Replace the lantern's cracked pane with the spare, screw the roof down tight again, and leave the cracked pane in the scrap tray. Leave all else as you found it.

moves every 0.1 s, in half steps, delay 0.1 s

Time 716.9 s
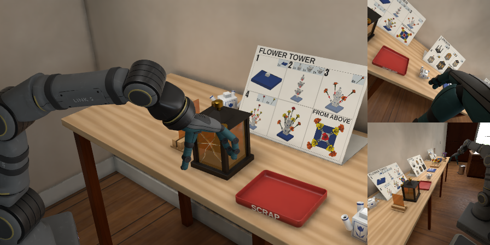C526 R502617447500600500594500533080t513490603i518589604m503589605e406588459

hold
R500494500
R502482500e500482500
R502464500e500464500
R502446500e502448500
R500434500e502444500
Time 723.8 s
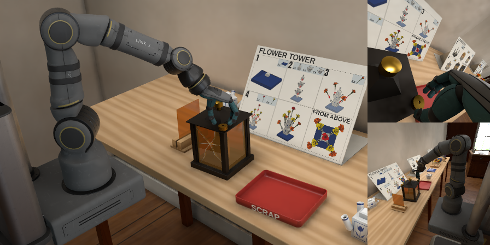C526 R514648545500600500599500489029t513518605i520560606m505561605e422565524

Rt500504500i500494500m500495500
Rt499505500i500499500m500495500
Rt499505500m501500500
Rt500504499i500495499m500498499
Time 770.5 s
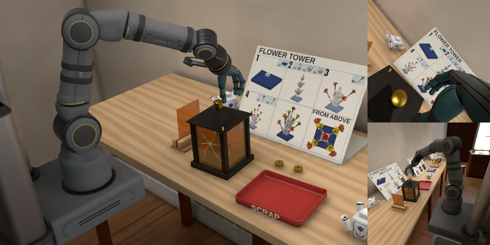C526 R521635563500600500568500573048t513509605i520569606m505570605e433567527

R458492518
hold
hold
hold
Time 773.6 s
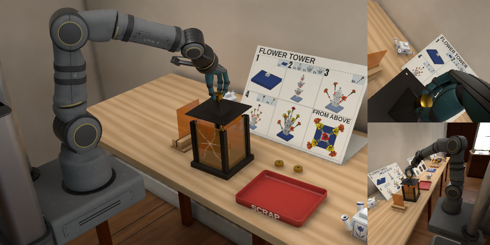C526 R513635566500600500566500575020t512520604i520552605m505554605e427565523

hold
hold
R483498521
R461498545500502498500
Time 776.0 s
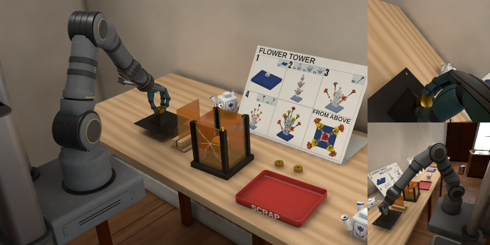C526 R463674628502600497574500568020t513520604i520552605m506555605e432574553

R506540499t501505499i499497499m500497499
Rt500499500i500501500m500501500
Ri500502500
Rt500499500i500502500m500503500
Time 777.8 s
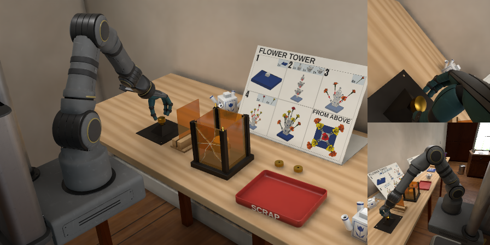C526 R464676628503600498574500567035t513514604i520561606m506561605e431575554

R537388433500496502500m500498500
R549410412500496502500t500504500
R557432398500494502500i500497499m500498499
R563456387500494502500t500501500i500499500m499500500
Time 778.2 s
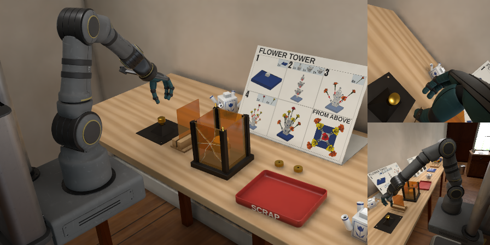C526 R468657619502600499573499569029t513518604i520559606m506559605e428568538

R569472382t500504500i499498500m500498500
R569478376500496500500t499501500i500501500m500501500
R569478376500496500500i500501500m500501500
R568474376500494502500
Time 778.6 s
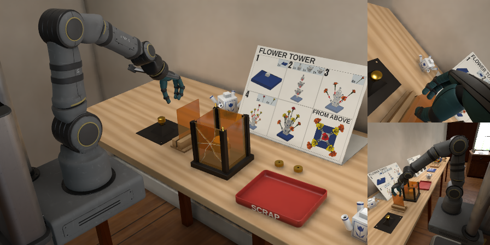C526 R479651600501600499571500571024t513521604i520557605m505558605e421565526

R566472381500494502500t500499500
R565474383500494502500
R565478385500494502500
R563486383500494502500
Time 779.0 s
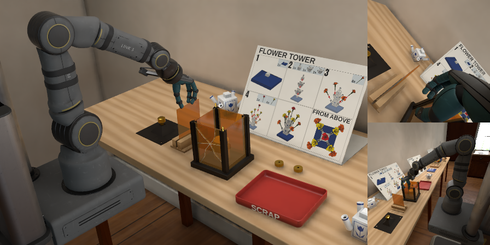C526 R490647580501600500569499573026t513520604i520558605m505559605e417565517

R559494388
R552502405500496500500
R542510428
R527510457
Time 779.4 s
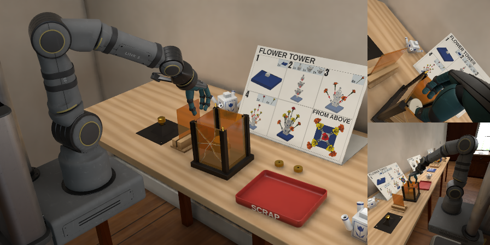C526 R499645561499600501567499574026t513520604i520558605m505559605e418565514

R515506479498498500500
hold
hold
hold
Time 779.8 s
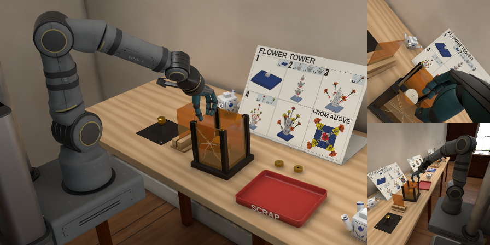C526 R503646556499600501566500575026t513520604i520558605m505559605e420565515

hold
hold
R504520499
R508540497500500498500
R509554494
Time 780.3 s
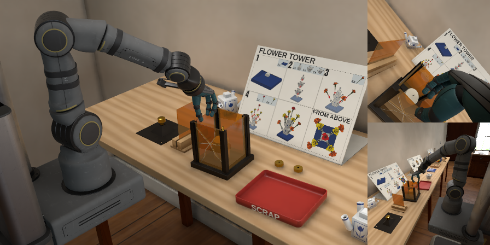C526 R503648556499600500566500575026t513520604i520558605m505559605e420565515

R509554494t500502500i500497500m500498500
R508548497t500505500i500495500m500496500
R504540499i500495500m500496500
R502526502t500504500i500495500m500496500
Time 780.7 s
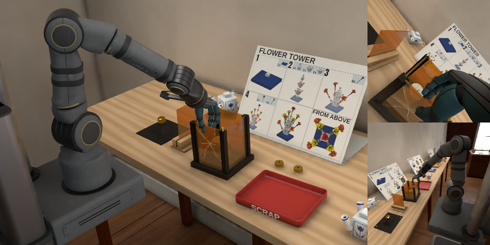C526 R504656555500600500566500575020t513523604i520555605m505557605e425565520

Rt500504500i500495500m500496500
Ri500495500m500496500
Rt500504500i500494500m500496500
R502500500t500504500i500494500m500496500
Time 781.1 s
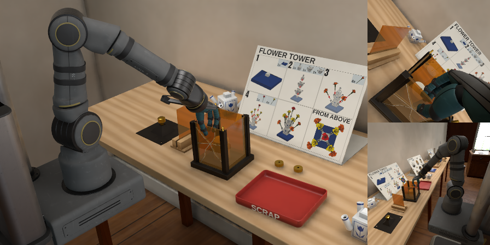C526 R504659555500600500566500575011t513527604i520549606m505552605e427565522

Rt500504500i500494500m500496500
Rt500504500i500495499m500496500
Rt500504500i500499499m500496500
Rt500499500m500495500
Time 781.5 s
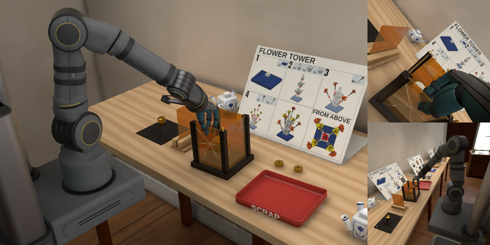C526 R504659555500600500566500575002t513531605i521545606m505547605e427565522

Rt500499500m500495500
R500494500t501510497i498493498m500497498
R500486500t502520492i497489496m499493495
R500468500t503527487i496486494m499489492
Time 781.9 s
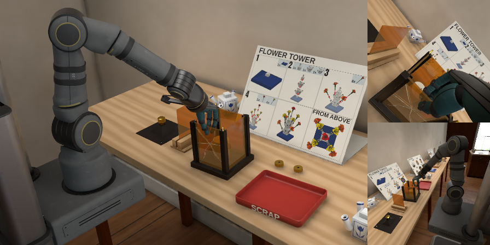C526 R504658555500600500566500575000t513532604i520544605m505545605e427565522

R500450500m499489493
R500426500i495486494
R502408500
R504390499m501490494
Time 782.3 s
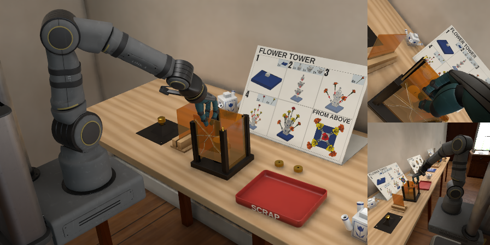C526 R504650555500600500566499575000t513533604i524543605m503544604e423565518

R504380497
R506380497
R506388497i492486493m498491495
R504406497
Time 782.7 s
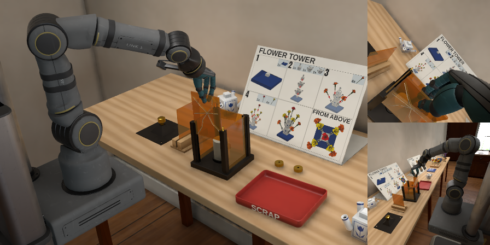C526 R505631555501600500566499575000t514533604i524543606m507543604e417565512

R502426498
R502448500
R502468502
R502484502
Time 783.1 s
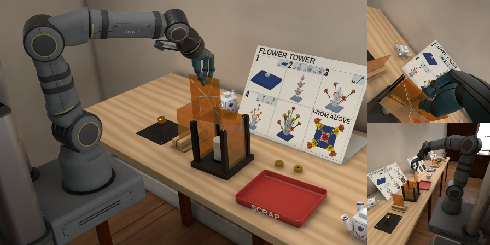C526 R505619554500600500566500575000t513533604i521543605m508544604e415566511

hold
hold
hold
R515490491496508503500
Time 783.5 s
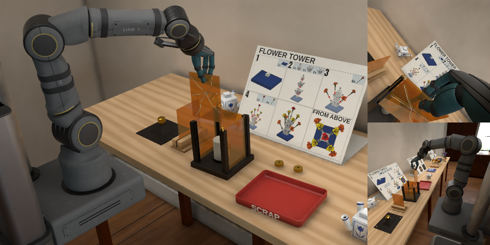C526 R505618555500600500566500575000t513533604i521543605m508544604e415566511

R527484479493518507500
R546482463490530510500
R556486451488538512500
R565488444488544514500
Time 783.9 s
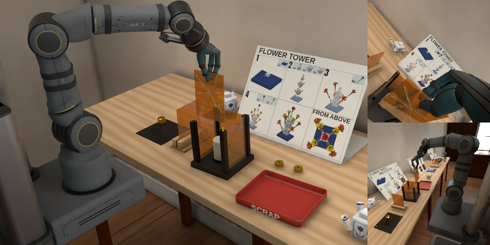C526 R509615551496600497573505568000t513533604i521543605m508544604e417565514

R568490439489546516500
R570490437489546516500
R570492437489544518500t504525487m497491495
R568496437491544518500
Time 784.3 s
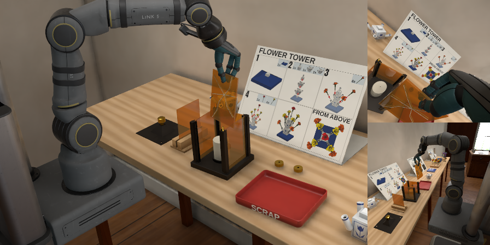C526 R520614540485599493587516546000t513533604i521543605m508544604e426565521

R568500439493544517500
R566510438493546517500
R566518436495546519500
R562530438495544519500
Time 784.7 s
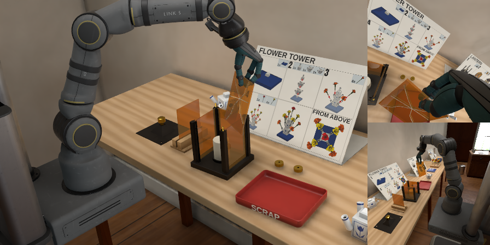C526 R530614530473596494594528522000t513533604i521543605m506545604e440569529

R559540443497544519500
R552552448499544518500
R547562453500546520500
R539572459502546520500
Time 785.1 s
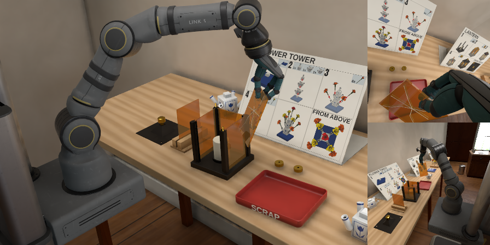C526 R539621521461592501592539497000t513533604i521543605m506545604e455577531

R535578465503544520500
R526584473505544519500
R521588480505544517500
R514590485505546517500t505525488m498491496
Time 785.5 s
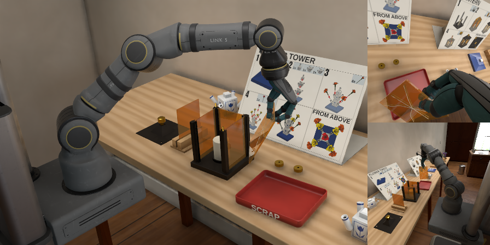C526 R544634516453587514583549475000t513533604i521543605m506545604e467587530

R510590488507544517500
R506588491509542517500
R503584491509540515500
R501572494508536513500
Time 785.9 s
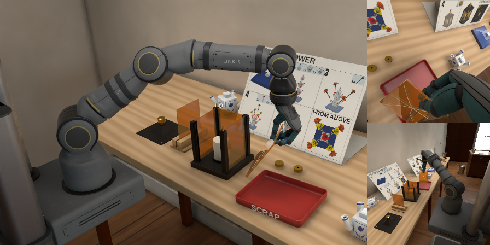C526 R546648515450581530569559458000t513533604i521543605m505545605e474595528

R499556496508530511500
R500534498
hold
Rt506525487i494485492
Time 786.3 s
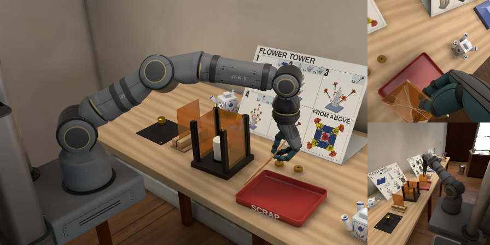C526 R546657514451577541558564450000t513533604i521543605m505545605e477600526

hold
hold
hold
hold
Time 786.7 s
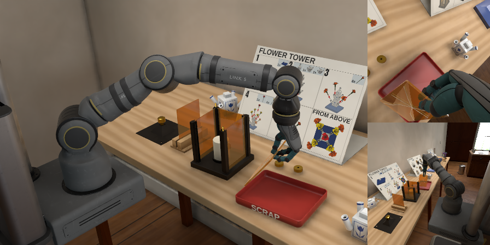C526 R546658514451577541558564450000t513533604i521542605m505545605e477600526

R498498500
hold
hold
hold
R502508500495506505500
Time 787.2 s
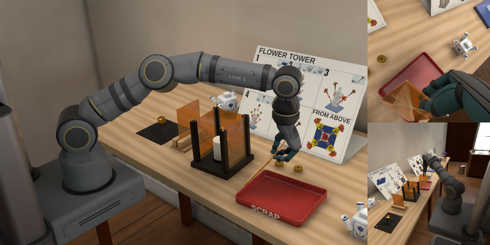C526 R546658514451577541558564450000t513533604i521542605m505545605e477600526

R506518497492512510500
R509530496488516512500
R509538496488516512500
R508544497
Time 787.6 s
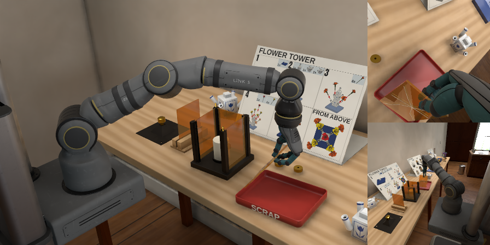C526 R547661514450576541552564444000t513533604i521542605m505545605e479603526

R506544497t505520492i495488495m500493497
R512536490500500500500t502507498i498496499m500498499
R523526482503496495500t500499500i500501500m500501500
R528528477503492491500
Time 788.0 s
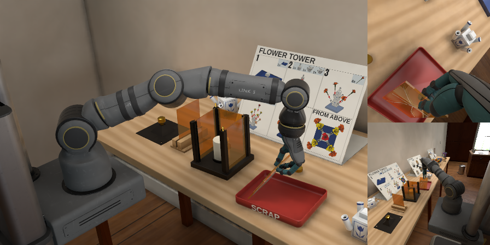C526 R548668513449576540549564440000t513532605i522543606m505545605e481610525

R531538478502492487500t500502500i500499500m500499500
R525548481499490482500t500501500i500499500m500500499
R522554484494492479500t500498500i500502499m500502500
R516558489492490475500t500492499i499510498m499509499e493474542
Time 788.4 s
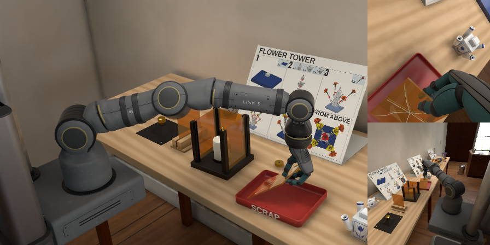C526 R553674509453579538556561444002t512530605i522544606m505546605e483616520

R511556492492492475500t500499499i500508499m500502500e492474544
R505552495490494479500t500496499i499510497m500504500
R502544498491498483500t500497500i498508497m501503500
R498532500492500489500t500491500i498509499m501510500
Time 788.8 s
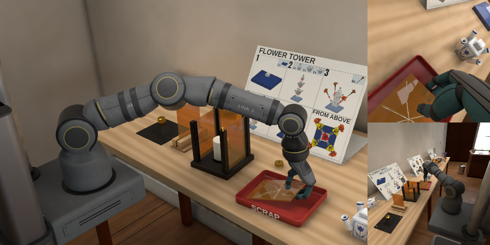C526 R555684508462586533566550444014t512526604i521554604m505552605e482612526

R498522500495500493500i498508502m501510500
R503512495m500506500
R510504490m500501500
R514498487i500500501
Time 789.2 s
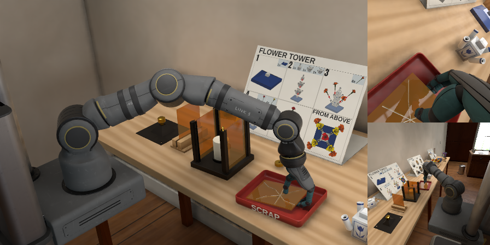C526 R555688507465589530568546442032t512518604i519564605m506562605e481611529

R518492485i501498500
R519486482i501497500m500499500
R519482482
R516486485m500499500
